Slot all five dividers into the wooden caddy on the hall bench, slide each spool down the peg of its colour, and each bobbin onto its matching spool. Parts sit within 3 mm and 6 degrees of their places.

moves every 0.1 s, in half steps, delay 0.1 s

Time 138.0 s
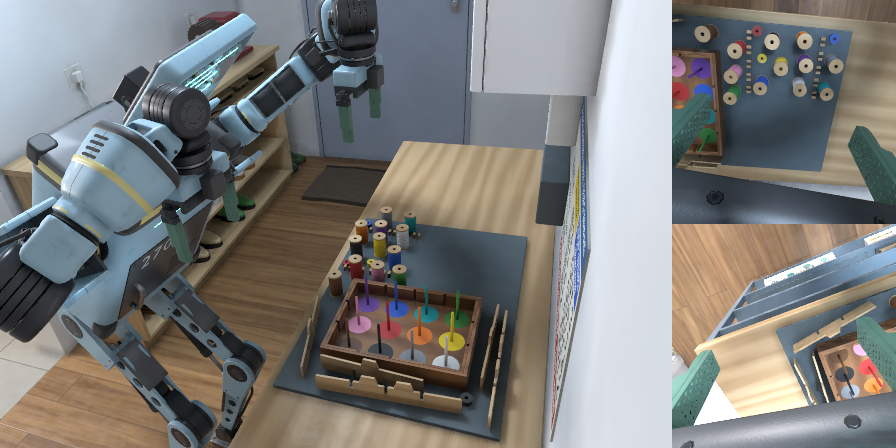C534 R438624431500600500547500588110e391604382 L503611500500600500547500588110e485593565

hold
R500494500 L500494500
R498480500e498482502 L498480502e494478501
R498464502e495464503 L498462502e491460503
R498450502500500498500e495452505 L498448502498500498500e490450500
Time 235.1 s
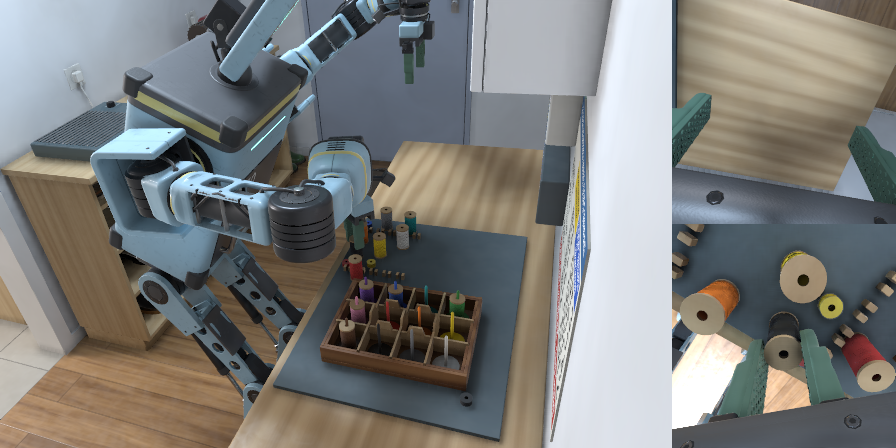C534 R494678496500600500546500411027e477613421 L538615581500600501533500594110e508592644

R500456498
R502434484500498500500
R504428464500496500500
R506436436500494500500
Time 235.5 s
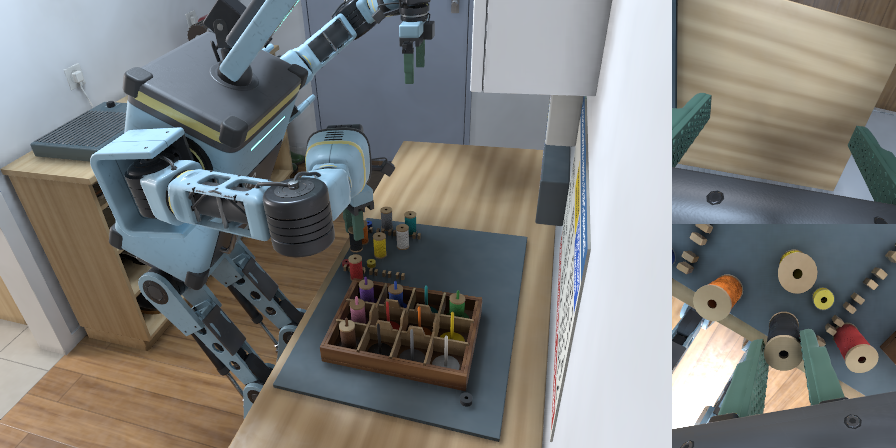C534 R494667494501600500547500412026e474606418 L538615581500600501533500594110e508592644

R508454412500492502500
R509468400500490502500
R510478398500488500500e429498438
R510484396498488500500e428498444
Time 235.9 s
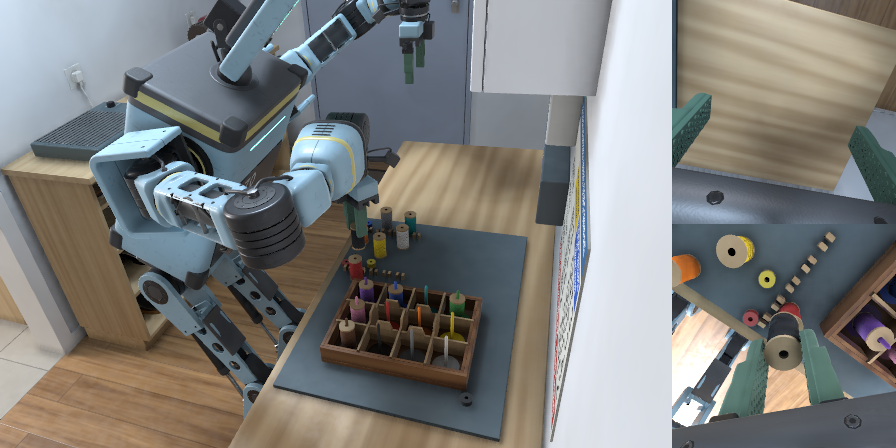C534 R496658475500600501553500415026e459605404 L538615581500600501533500594110e508592644

R510488396498490500500
R510492396498490502500
R510496394500488502500
R510498394500488500500
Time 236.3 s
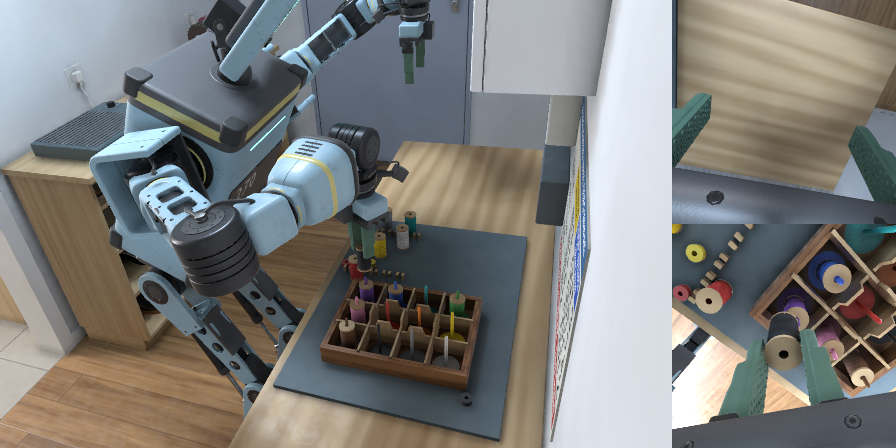C534 R499655453500600500560500420026e445607395 L538615581500600501533500594110e508592644

R510500396498488500500
R509502402498490500500e452506480
R508504412498490500500e460500486
R506506434500492500500e475502492
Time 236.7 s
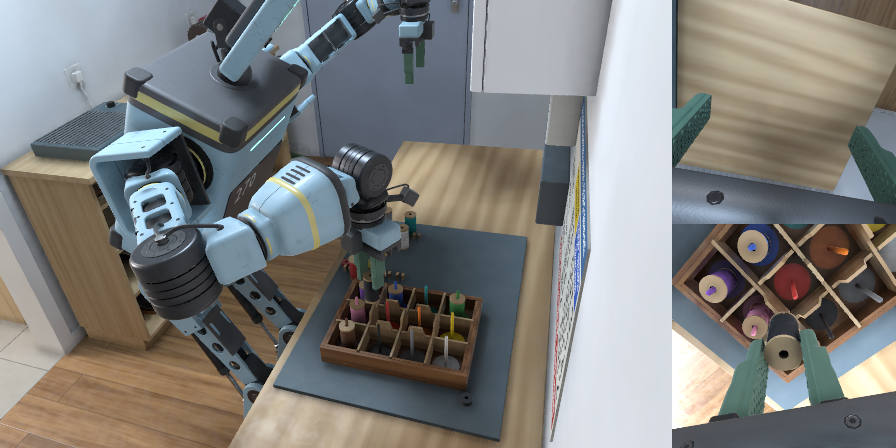C534 R501656431500600500566500425026e434609390 L538615581500600501533500594110e508592644

R505506456500496500500e486504496
R501506478e492508497
Re500502500
hold
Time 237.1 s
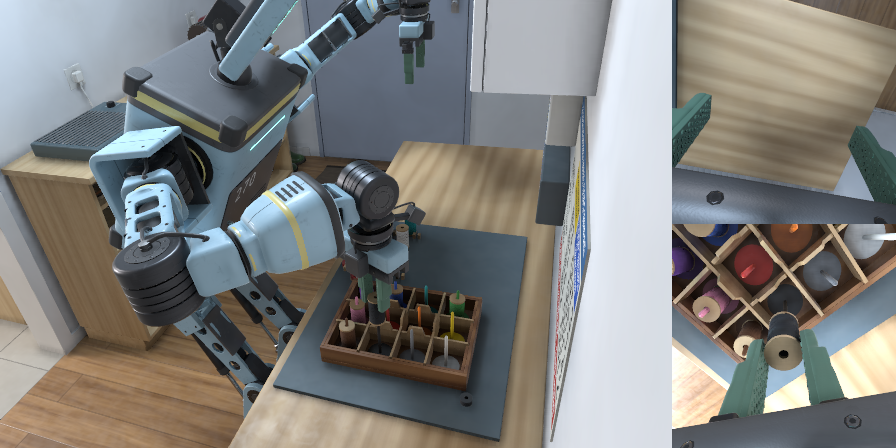C534 R502657423500600500569500427026e432610389 L538615581500600501533499594110e508592644

hold
R502504502
R502510500
R502514500
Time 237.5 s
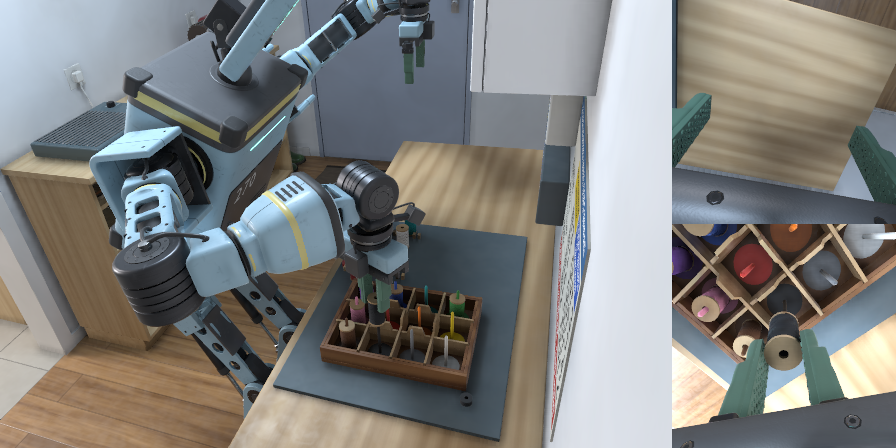C534 R502657423500600500569500427026e432610389 L538615581500600501533500594110e508592644

R500518500
R500526500
R500536500
R500544500
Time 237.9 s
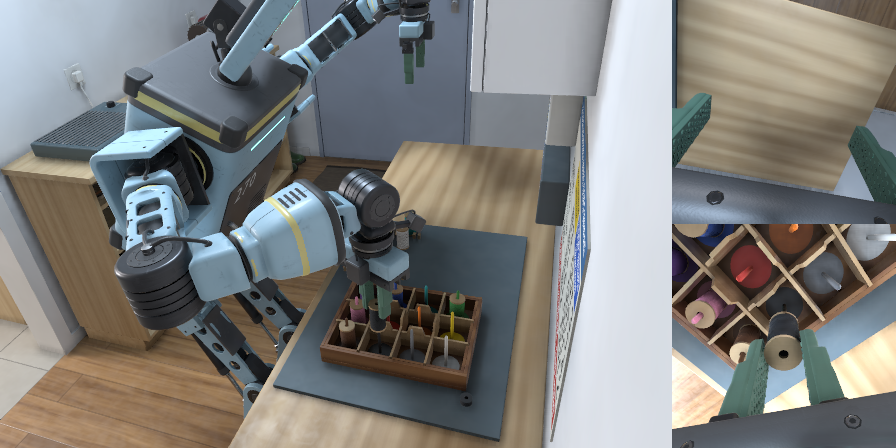C534 R502662423500600500569500427026e432612389 L538615581500600501533500594110e508592644

R500546500
R500542500
R500538500
R500528502500498500500
